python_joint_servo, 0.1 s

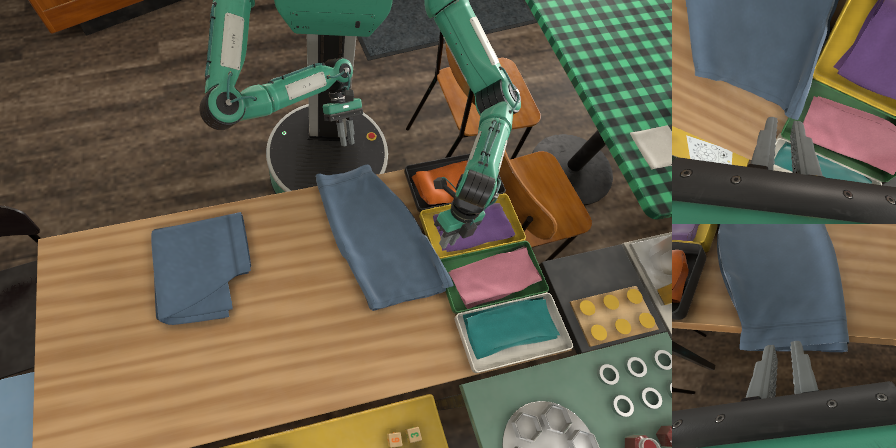R joints 71 6 -118 126 14 -98 -81, 383 63 107, 69 19 -70, 42 -89 18, 16. L joints 56 34 -40 76 53 -93 50, 744 324 192, 23 -8 -97, -43 89 -17, 16. Torso joints 712. Base. Camera 1199 3 1293, -41 2 -91, -2 100 3
right.servo_j([1.237, 0.110, -2.051, 2.205, 0.249, -1.716, -1.409])
right.gripper.move(0.016)
left.servo_j([0.979, 0.599, -0.706, 1.327, 0.928, -1.630, 0.871])
left.gripper.move(0.016)
torso.move(0.712)
base.move(0.000, 0.000, 0.000)

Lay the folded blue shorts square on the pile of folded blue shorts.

right.servo_j([1.237, 0.105, -2.049, 2.199, 0.253, -1.715, -1.411])
left.servo_j([0.978, 0.600, -0.704, 1.321, 0.931, -1.626, 0.865])
base.move(0.001, -0.037, 0.089)
